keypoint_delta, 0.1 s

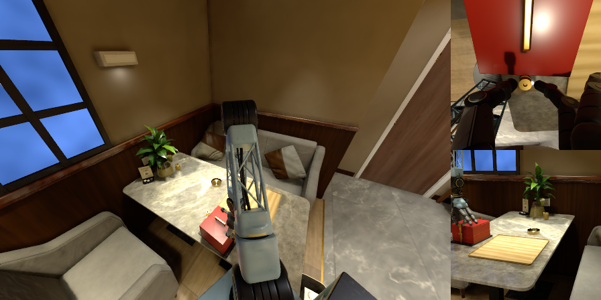R 57 929 505, -1 100 0, 62 0 79, 33, tips 0 -30 176, 30 122 160, 0 27 178, -30 125 156. Base. Camera 1090, 0 55 84, 100 0 0

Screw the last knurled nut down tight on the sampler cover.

R499500500525500498475500502t500506500i500504497m500495500r500500500 B500500500
